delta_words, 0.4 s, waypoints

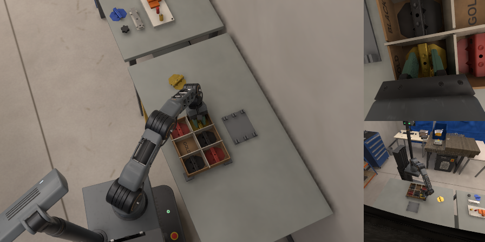R 115 1583 667, 23 82 -53, -92 1 -39, 32. Base. Camera 1613, 2 92 39, 100 -2 0

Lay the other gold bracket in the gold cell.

R up 34 away 1 tipaway 0 B500500500
